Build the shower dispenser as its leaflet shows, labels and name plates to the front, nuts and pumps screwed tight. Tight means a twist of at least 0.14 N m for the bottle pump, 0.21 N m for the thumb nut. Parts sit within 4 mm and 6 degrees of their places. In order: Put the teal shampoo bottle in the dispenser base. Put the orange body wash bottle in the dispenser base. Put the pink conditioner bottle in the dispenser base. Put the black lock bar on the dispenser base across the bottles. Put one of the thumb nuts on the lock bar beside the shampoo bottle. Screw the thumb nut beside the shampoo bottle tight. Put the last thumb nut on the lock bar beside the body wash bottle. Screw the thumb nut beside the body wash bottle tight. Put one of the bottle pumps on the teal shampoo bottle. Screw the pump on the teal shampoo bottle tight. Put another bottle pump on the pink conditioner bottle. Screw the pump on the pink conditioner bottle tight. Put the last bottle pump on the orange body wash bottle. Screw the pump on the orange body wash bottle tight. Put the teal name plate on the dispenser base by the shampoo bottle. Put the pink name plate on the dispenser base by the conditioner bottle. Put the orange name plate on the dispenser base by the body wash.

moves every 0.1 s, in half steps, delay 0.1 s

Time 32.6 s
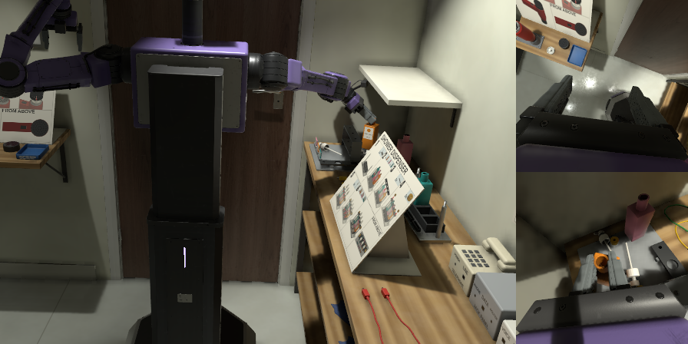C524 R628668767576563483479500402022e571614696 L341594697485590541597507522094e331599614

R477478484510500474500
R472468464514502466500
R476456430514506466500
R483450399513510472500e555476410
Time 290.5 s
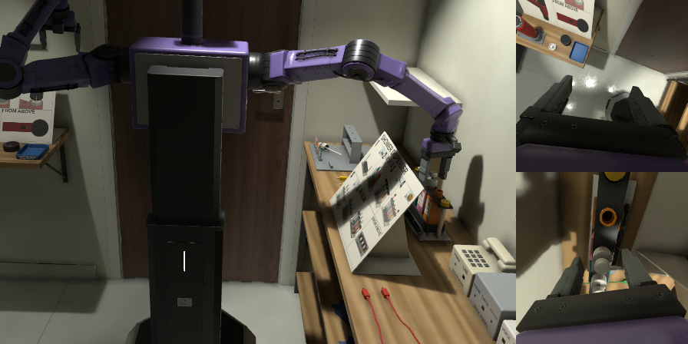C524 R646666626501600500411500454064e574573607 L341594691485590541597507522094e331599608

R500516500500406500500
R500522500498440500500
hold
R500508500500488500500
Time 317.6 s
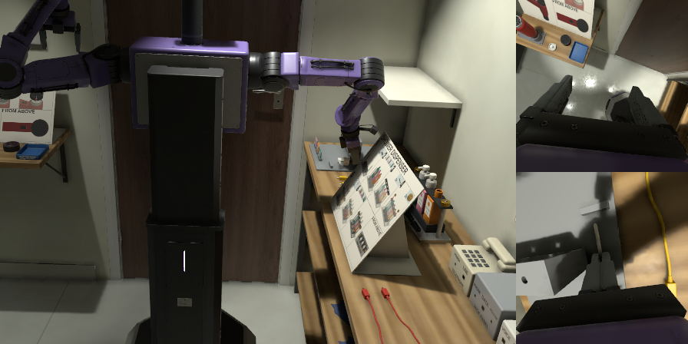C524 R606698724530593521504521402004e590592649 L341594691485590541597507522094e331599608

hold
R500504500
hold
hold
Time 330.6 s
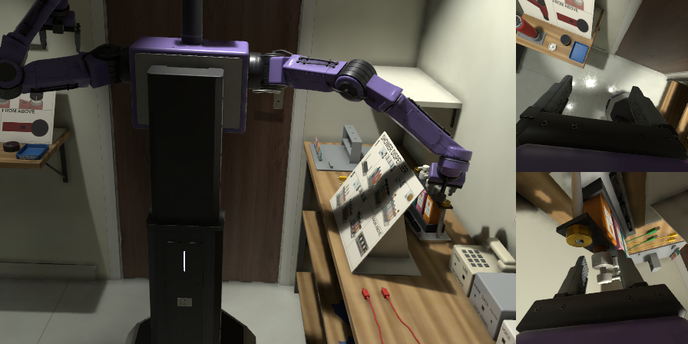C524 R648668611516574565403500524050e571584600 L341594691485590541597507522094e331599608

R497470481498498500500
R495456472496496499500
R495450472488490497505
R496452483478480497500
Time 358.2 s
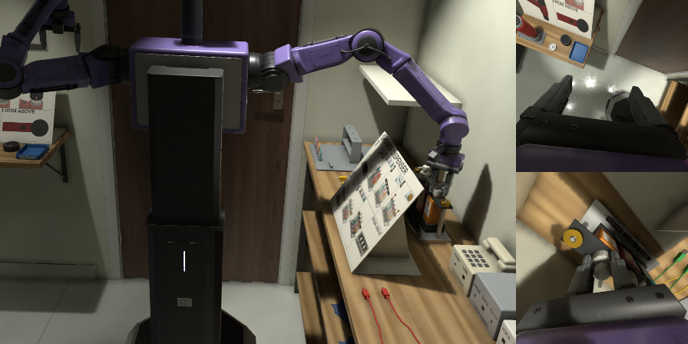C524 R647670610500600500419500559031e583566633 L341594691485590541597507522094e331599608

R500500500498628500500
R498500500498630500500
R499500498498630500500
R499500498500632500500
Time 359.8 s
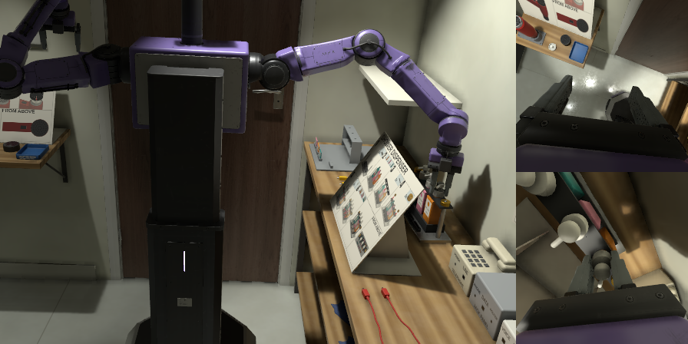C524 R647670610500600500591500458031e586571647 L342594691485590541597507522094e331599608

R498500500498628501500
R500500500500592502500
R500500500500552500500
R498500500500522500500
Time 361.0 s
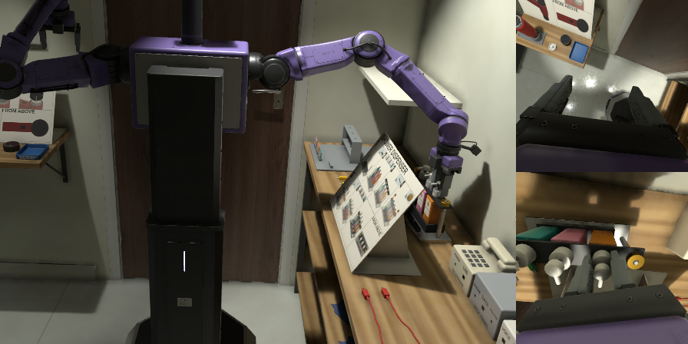C524 R647671610500600500532500405031e587572649 L341594691485590541597507522094e331599608

R500500500500496500514
R498500500500496500510
hold
R500500500
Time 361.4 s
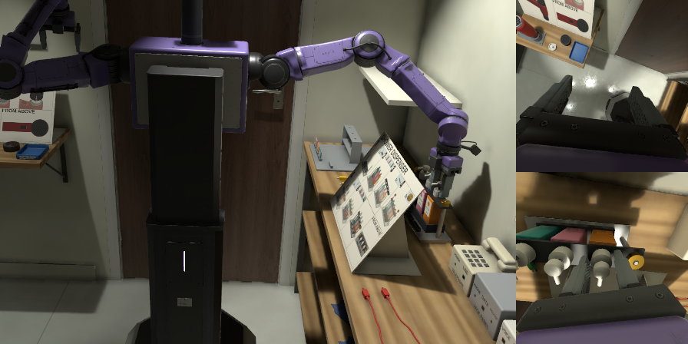C524 R647671610500600500533500406041e587572649 L341594691485590541597507522094e331599608

R500498500
R500486500e498496508
R500470500
R500446500500496500500
R500428502500486500511
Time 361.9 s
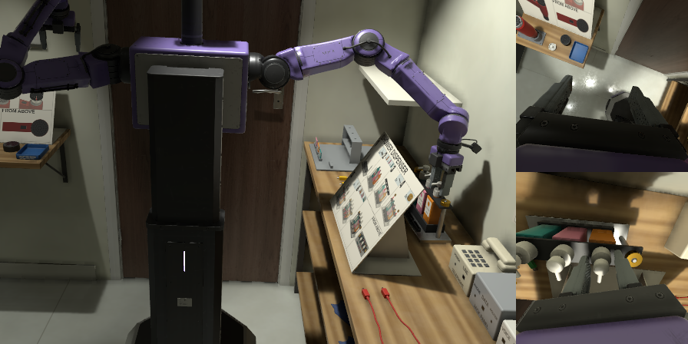C524 R647668610500600500534500406041e586572650 L342594691485590541597507522094e331599608

R499430506498454500500
R497444512498420500500e482458506
R497468522498392500500e484464504
R497484528498380501500e487472503
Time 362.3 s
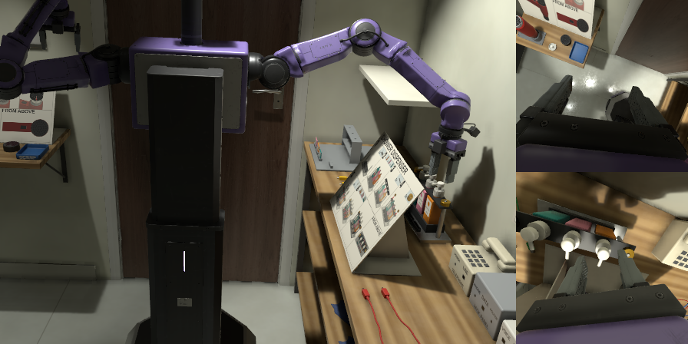C524 R647657611501600499559499419052e584564651 L341594691485590541597507522094e331599608

R499494531500374502500e488476497
R501498531500372500500e491480494
R500496533500372500500
R501496537502374499500
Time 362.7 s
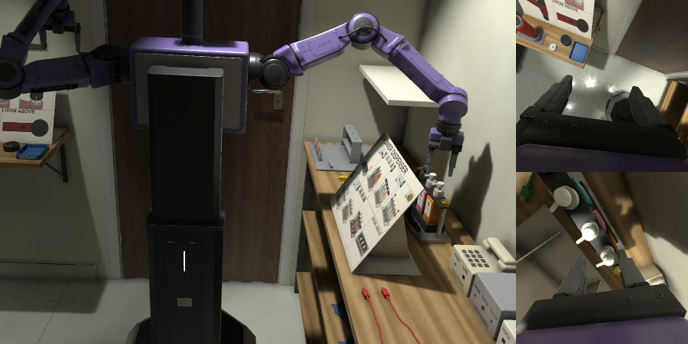C524 R647656616501600499597499477052e582560651 L341594691485590541597507522094e331599608

R500494543502374500500
R498496551502372500500
R498496557500372500500e487478493
R497498563498372500500e488482497
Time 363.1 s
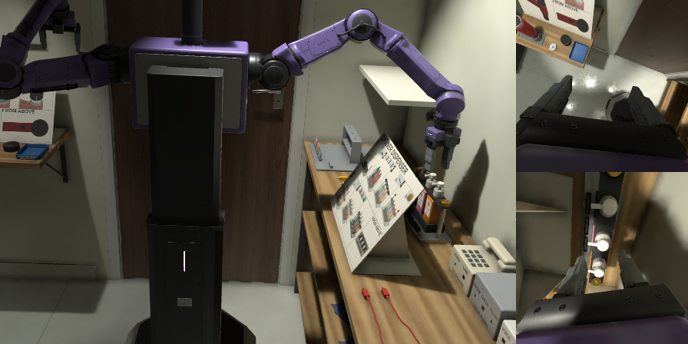C524 R646656623502600500588498547052e579556648 L341594691485590541597507522094e331599608

R496498565498374501500e490484498
R496500567498374501500e491486494
R495504563498380501500e494490490
R495512554500390502500e497496489
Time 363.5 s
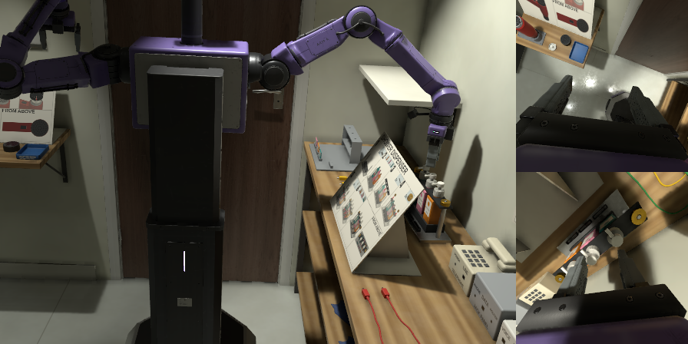C524 R646655634501600500535500594052e578553648 L341594691485590541597507522094e331599608

R494520542500412502500
R495524530500434502500
R496520517500460502500
hold
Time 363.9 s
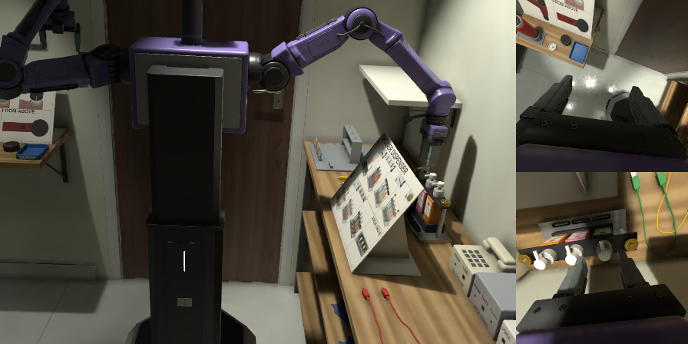C524 R645658641500600500487501599052e578553646 L341594691485590541597507522094e331599608

hold
R500500500
hold
hold
R502516500502500500494
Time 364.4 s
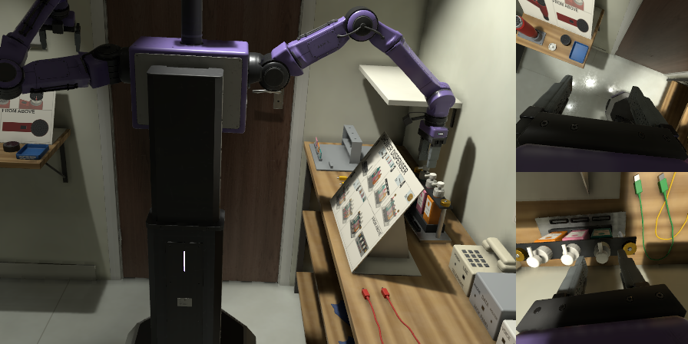C524 R645659641500600499481500598052e578554646 L341594691485590541597507522094e331599608

R504534501502502499500
R506546501
R504550501
R502540500
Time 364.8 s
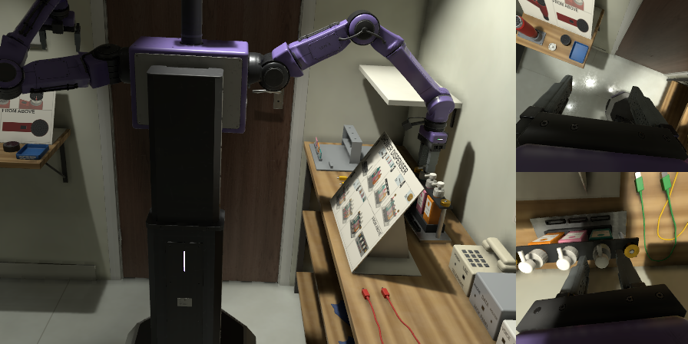C524 R645664641500600501482499598046e580556645 L341594691485590541597507522094e331599608

R500532500
R500522500
R500518500
hold
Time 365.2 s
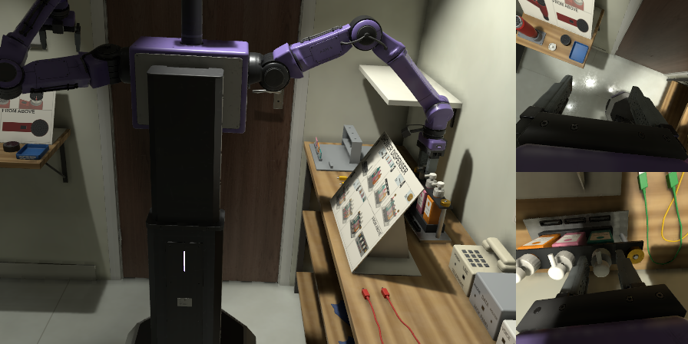C524 R645670642500600501482499598046e582560645 L341594691485590541597507522094e331599608

R500506500
hold
R500500500500500500460
R498500500500500500460
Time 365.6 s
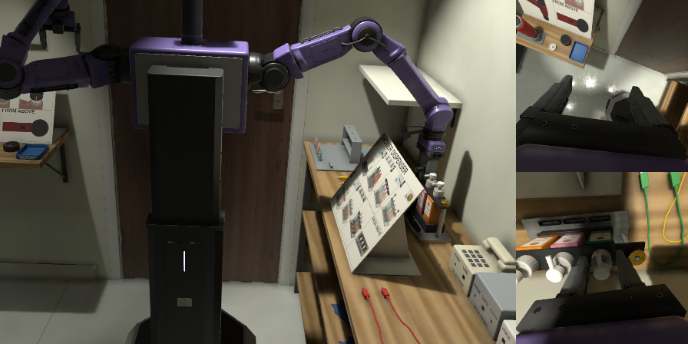C524 R646671642500600501482500598046e582561645 L341594691485590541597507522094e331599608

R500500500500500500460
hold
R500500500
R500500500500506500500
R500500500500512500500
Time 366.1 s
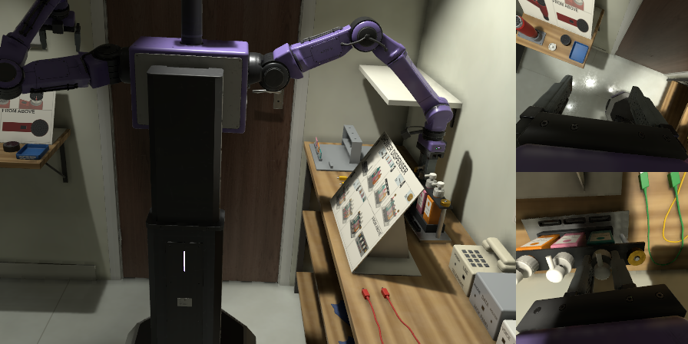C524 R645671642500600501482499598031e582561645 L341594691485590541597507522094e331599608

R500500500500516500500
R500500500500516500500
hold
hold
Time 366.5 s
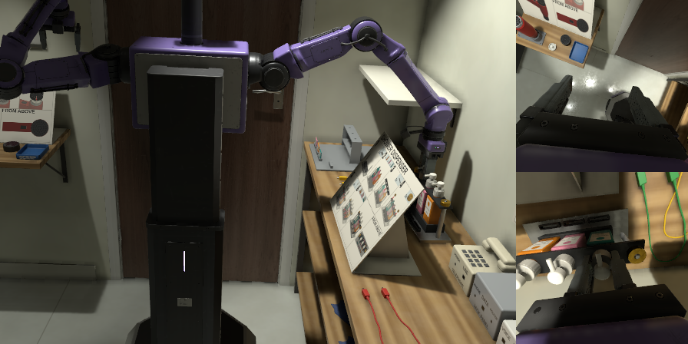C524 R646671641500600500489500599031e582561645 L341594691485590541597507522094e331599608

R500500500500506500500
hold
hold
hold
R500500500500502500514
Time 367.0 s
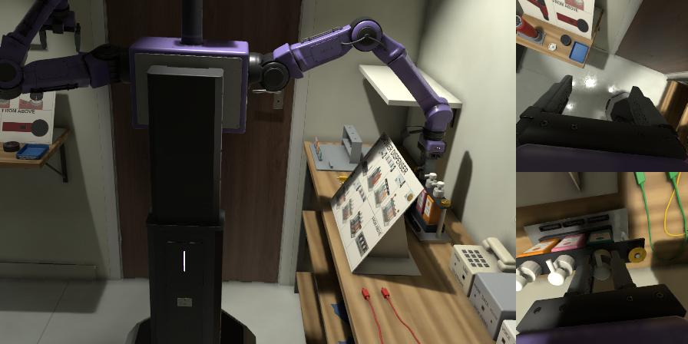C524 R646671641501600500491500600031e582561646 L341594691485590541597507522094e331599608

R500498500500500500510
R498486500
R498470500500498500500
R496444501500498502500
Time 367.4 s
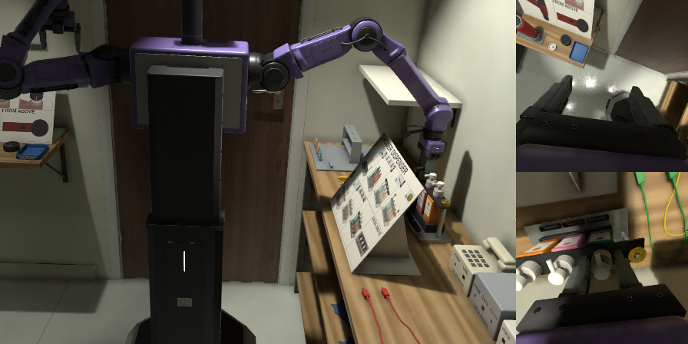C524 R646671641500600500491500600041e582561646 L341594691485590541597507522094e331599608

R491422504499492504515e473454508
R470402511495474513500
R448392518490452522500
R431388522487432530500
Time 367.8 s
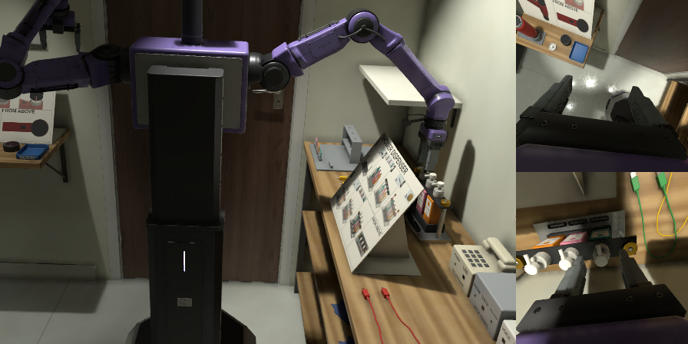C524 R644660642498600500486500599056e578554646 L341594691485590541597507522094e331599608

R421390522486420532500
R408396521488416532500
R400408521490418531500
R409434519493436527500e454464429
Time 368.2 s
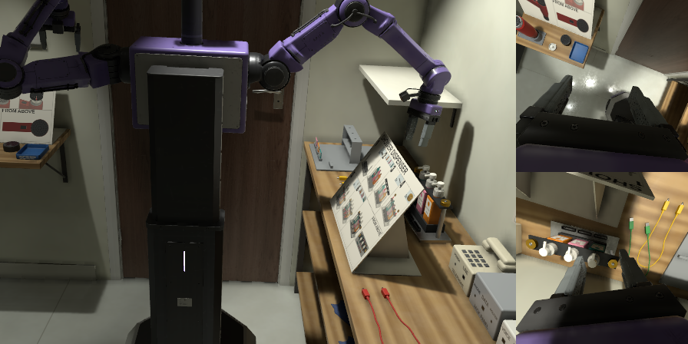C524 R632642646485598489448502585056e569543647 L341594691485590541597507522094e331599608

R435460513494458517500e477506358
R463478509496476507500e497538335
R478486505498484501500e501550360
R480490505498486500500e501550395
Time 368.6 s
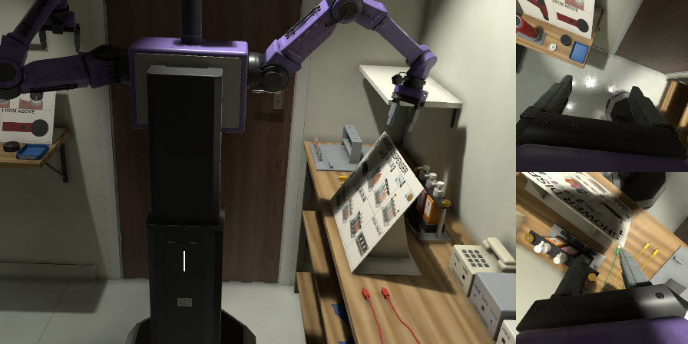C524 R619633648479596480425497567056e563540631 L341594692485590541597507522094e331599608

R475490508498486501500e502550418
R472488512498488501500e501550428
R471488509498488501500e503548439
R467490510500486502500e502550443
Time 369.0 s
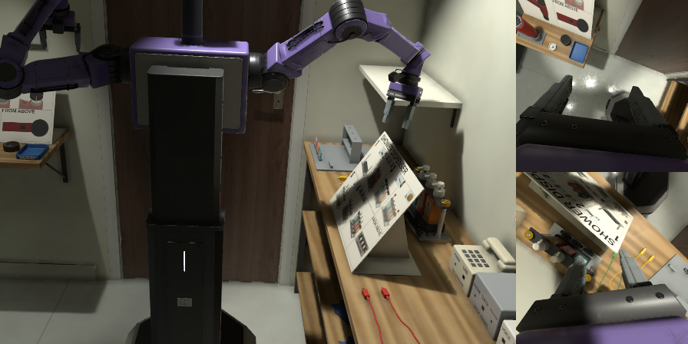C524 R615631649480595478421498561056e564548615 L341594691485590541597507522094e331599608

R443494523500474502500e500570432
R416496541500460502500e504584433
R402506564500440500500e514586450
R403520583502426500500e531572483
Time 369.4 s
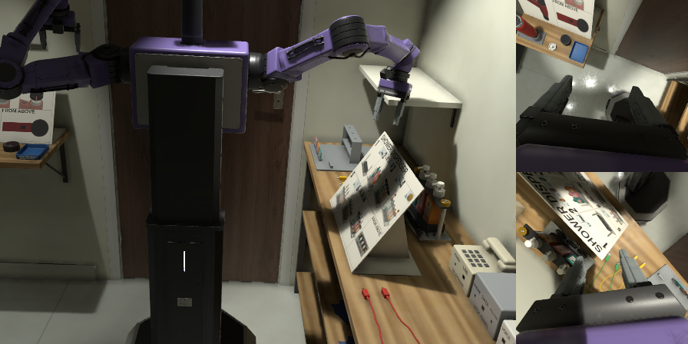C524 R607630653482595475413497550056e564558604 L342593691485590541597507522094e331599608

R422538600505410505500e551566517
R444554612508402508500e567572539
R465568619510398511500
R477574620510402509500
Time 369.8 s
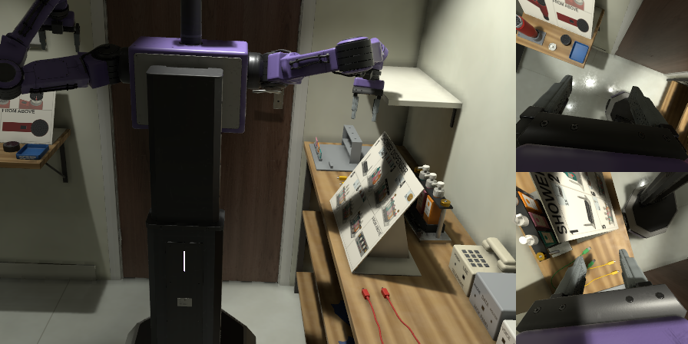C524 R593635667494596471400495505056e571570604 L341594691485590541597506522094e331599608

R479580618509410506500
R477582618508420502500
R471584617507432498500
R466586613505442495500
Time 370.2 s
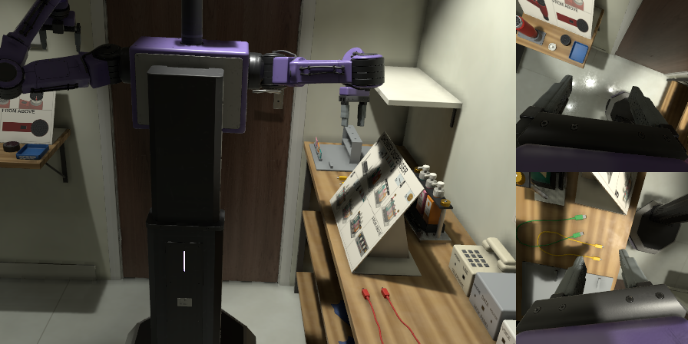C524 R590646684502597474409492459056e582582617 L342593691485590541597507522094e331599608

R463586610506446493500
R459584609505444495500
R456580613506436499500
R453578616505426503500
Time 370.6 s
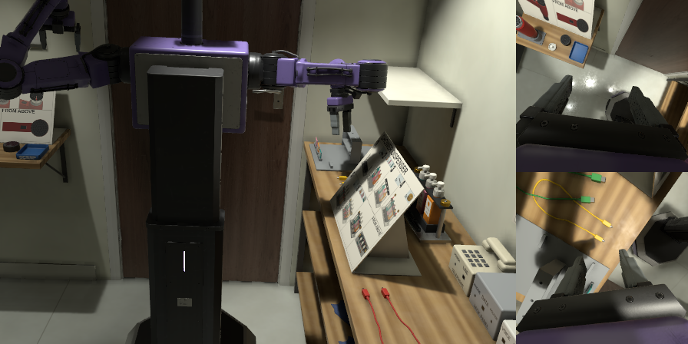C524 R584662705514597480431495428056e588589635 L341594691485590541597507522094e331599608

R452576618506416508500
R456574619508410510500
R462572614509418513500
R470568606511430513500
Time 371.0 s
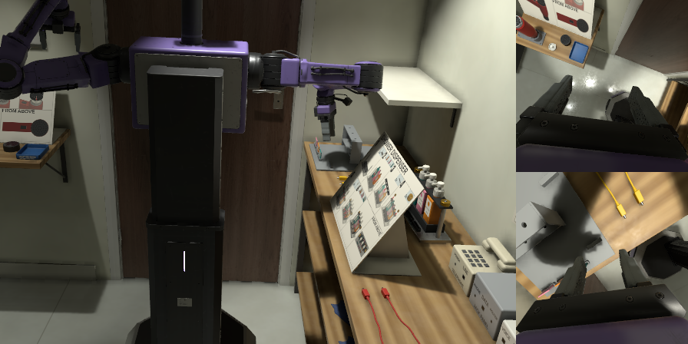C524 R576674724517598490469495405056e589595653 L341594691485590541597507522094e331599608

R477558585509450513500
R486544565508468510500
R493528537
hold
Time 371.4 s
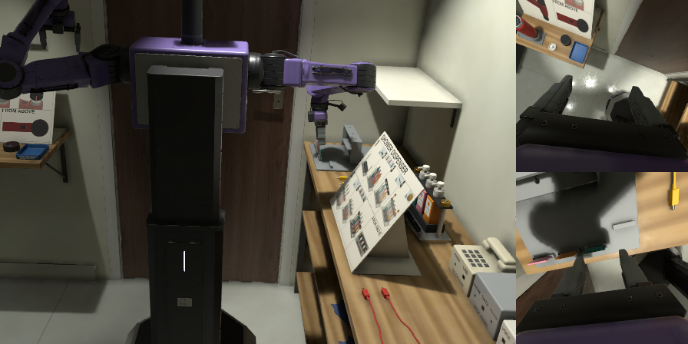C524 R571683739512599499502499400056e587598665 L341594691485590541597507522094e331599608

hold
R502502500
hold
hold
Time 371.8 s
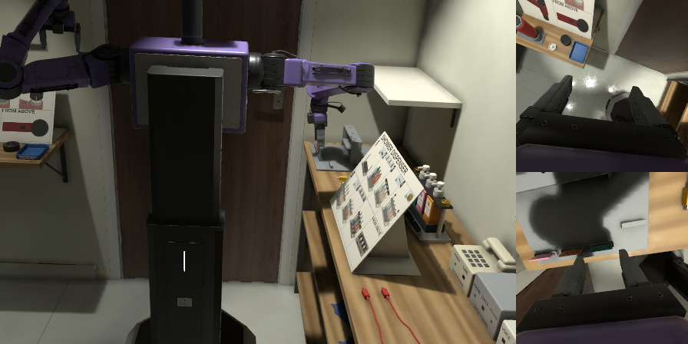C524 R571685742511599500505500400056e587599667 L341594691485590541597507522094e331599608

R504516501500502500496
R508532500
R508544500
R508544500
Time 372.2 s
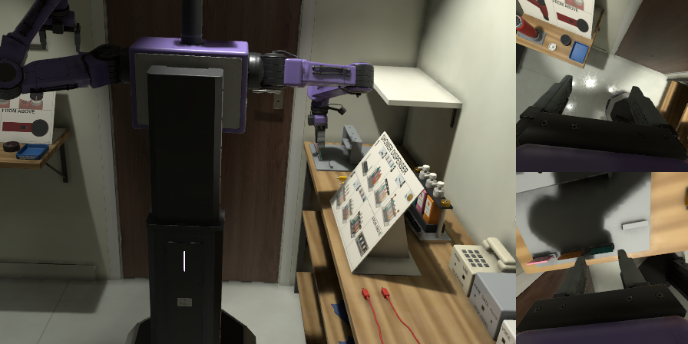C524 R572688742511599500504500400052e587599667 L341594691485590541597507522094e331599608

R506536499
R502528500
R502520500
R502516500
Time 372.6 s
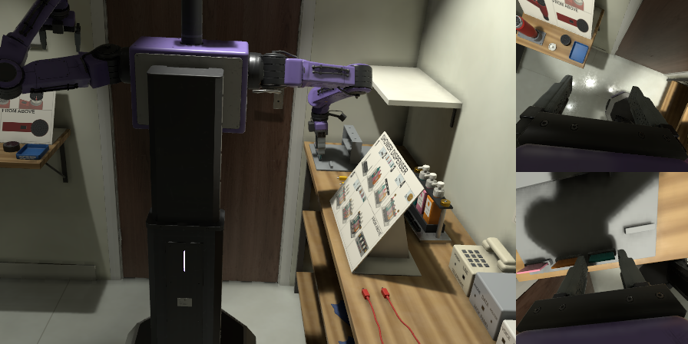C524 R573694742511599500504500400052e586601669 L341594691485590541597507522094e331599608

R502512500
hold
hold
hold
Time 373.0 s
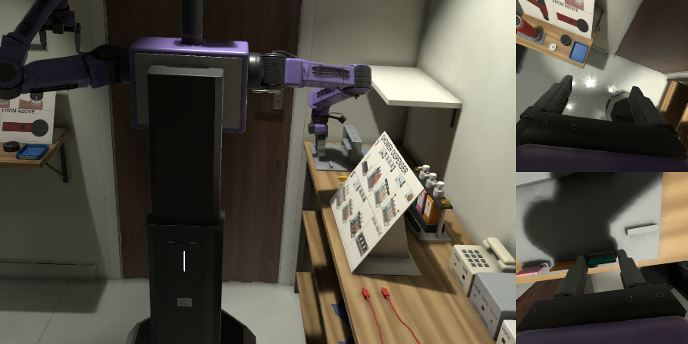C524 R573696742511599500504500400052e585601670 L341594691485590541597507522094e331599608

R500500498500500500460
R500500498500500500460
R500500500500500500460
R500500500500500500490
R500498500500500500490
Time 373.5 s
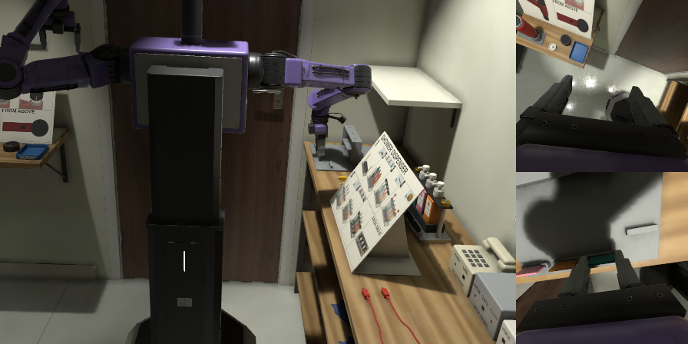C524 R573696742511599500504500400043e586601670 L341594691485590541597507522094e331599608

R500490500500500500490
R500482500
R500472500
R500468500
R500474500
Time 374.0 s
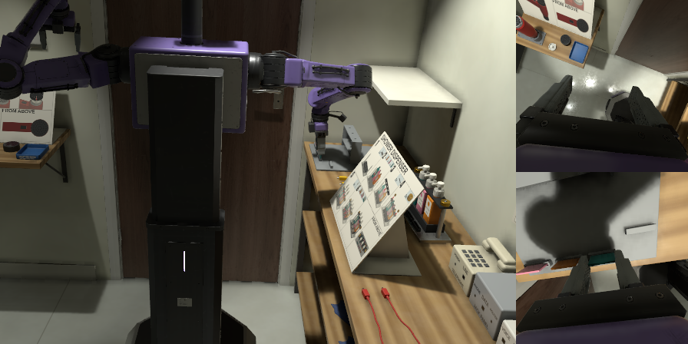C524 R573694742511599500504500400043e586601669 L341594691485590541597507522094e331599608

hold
R500494500
hold
hold
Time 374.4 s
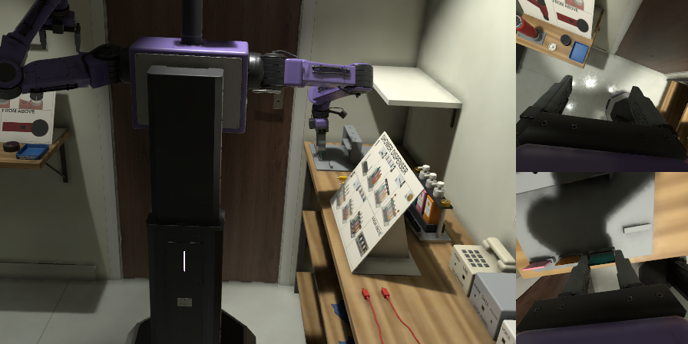C524 R573691742511599500504500400043e586600668 L341594691485590541597507522094e331599608

hold
R502486484499500504500
R505472464497502505500
R510450441496502507500
R513434423495502505500
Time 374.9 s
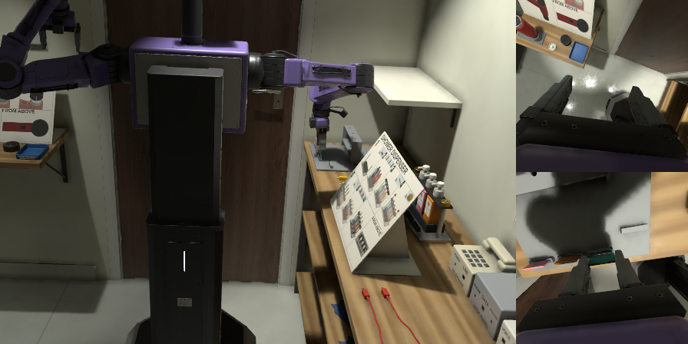C524 R573689740510600500503500400043e587599666 L341594691485590541597507522094e331599608

R514420411498500501500
R513412404499500498500e507466386 Le500498500
R515408399499500494500e499462380
R517406397500500490500
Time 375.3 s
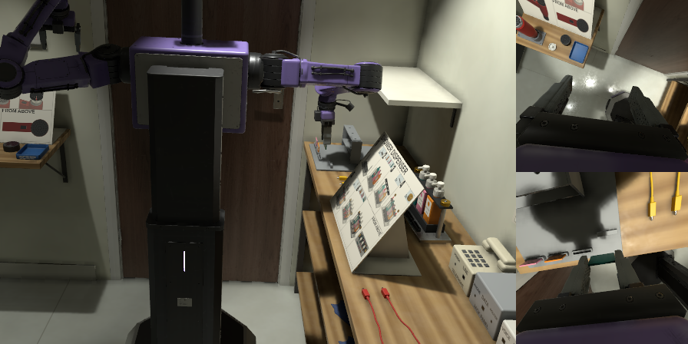C524 R576677727508600499503499400043e590594650 L341594691485590541597507522094e331599608

R523408397502498490500
R528410396
R535414393499496498500
R541418393498494501500
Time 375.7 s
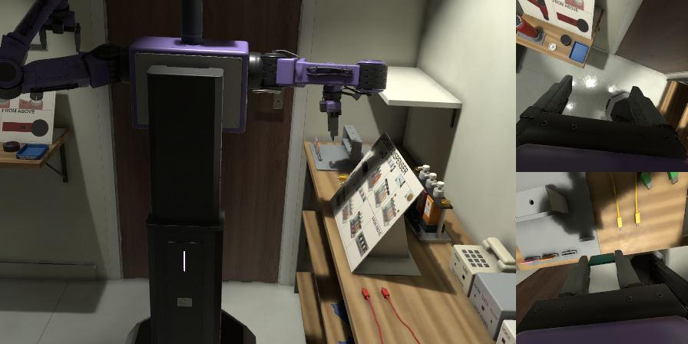C524 R579662710513599501504501400043e587588629 L341594691485590541597507522094e331599608

R546418396497492505500
R550416399496492509500
R551412403495492511500
R551406410495492511500
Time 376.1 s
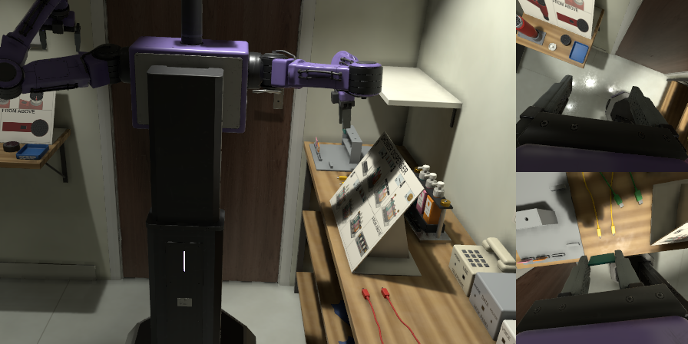C524 R586648693511599501507500400043e578586609 L341594691485590541597507522094e331599608

R552402416495492511500
R551398420496492509500
R552396422498492510500
R556396423498492508500e471486474
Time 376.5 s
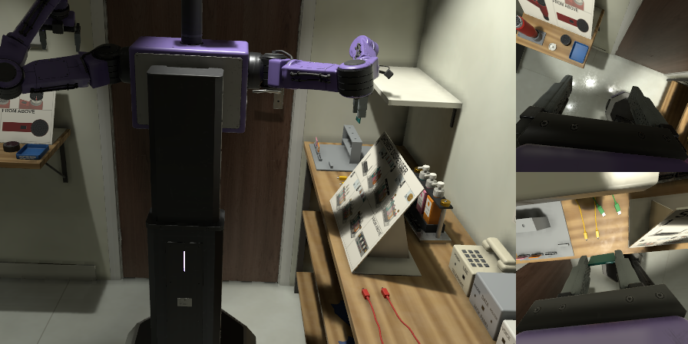C524 R595632679505600499512499401043e570583599 L341594691485590541597507522094e331599608

R563402421e478490482
R574416417
R587450416499502498500
R595488416500506492500
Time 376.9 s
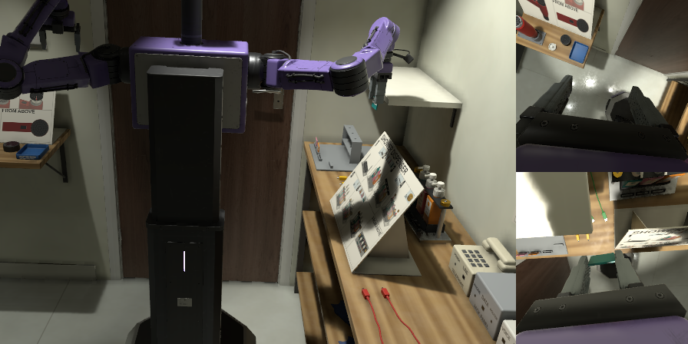C524 R603618668502600499515499401043e565580595 L341594691485590541597507522094e331599608

R595534424499512487500
R590570434498516485500
R575600448495520488500
R561618461493522494500
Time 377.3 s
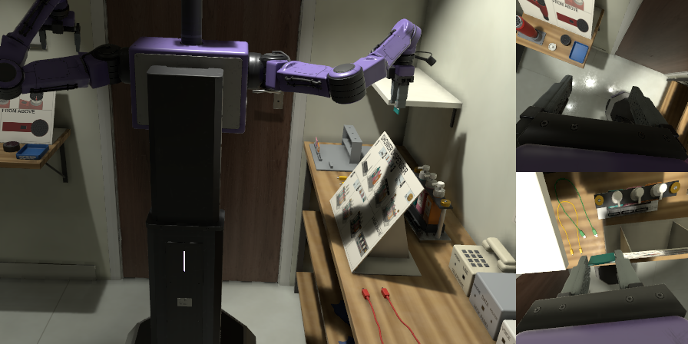C524 R618616655506600499511499401043e564587593 L341594691485590541597506522094e331599608

R544628474494524501500e510574511
R531634481493524504500
R523638483494518507500
R517634482496512507500
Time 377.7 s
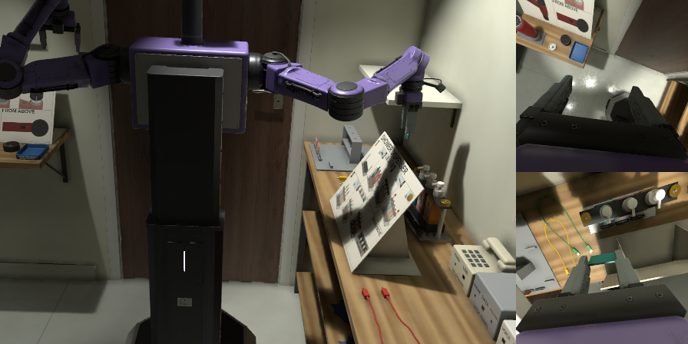C524 R628638648507600495497495400043e565599593 L341594691485590541597507522094e331599608

R513608481501502502500e492528498
R511580480506492499500e491450485
R512556478508484494500e493384486
R514540475509482490500e495354495
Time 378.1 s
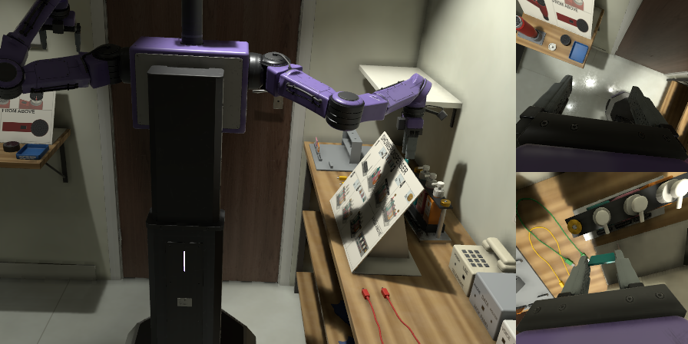C524 R630657645503600494494494400043e565603594 L342593691485590541597507522094e331599608

R514528475511480488500e496356509
R514516477509480488500e497376520
R513508482506486491500e496414517
Re497454512
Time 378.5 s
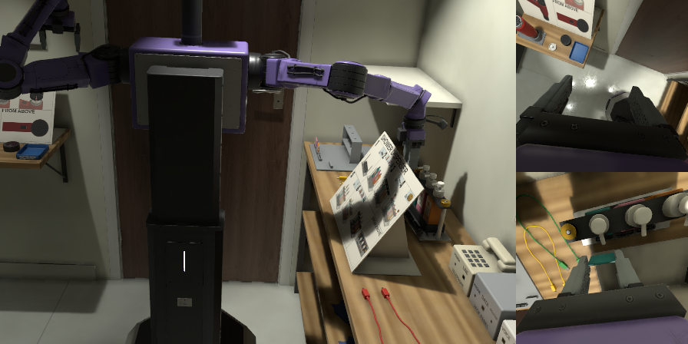C524 R632663642509600500504499400043e564580594 L341594691485590541597507522094e331599608

hold
hold
hold
hold
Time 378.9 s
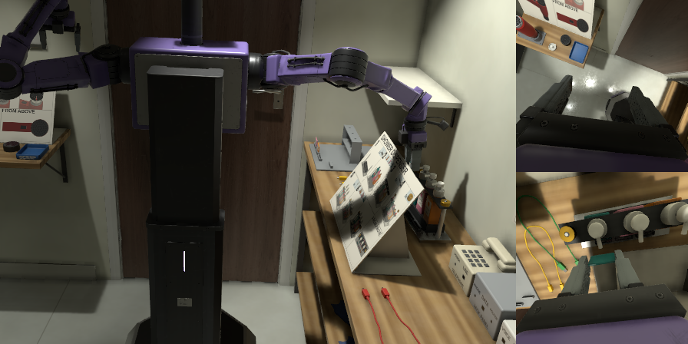C524 R633663640511599502508501400043e564575596 L341594691485590541597507522094e331599608

Re502482509
Re508454527
Re512434542
Re513424555
Re514426561
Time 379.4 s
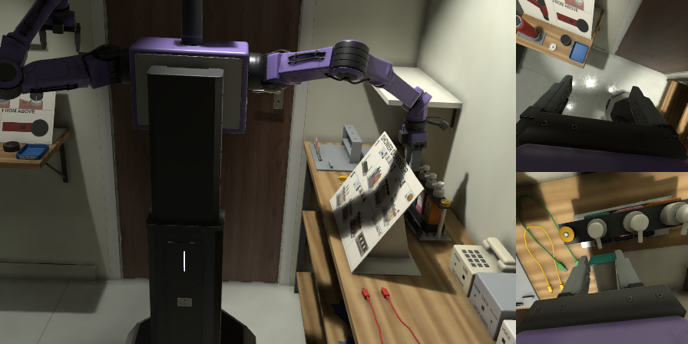C524 R633663640511599501508501400043e565569599 L341594691485590541597507522094e331599608

Re513432565
Re512438567
Re512446569
Re510452568
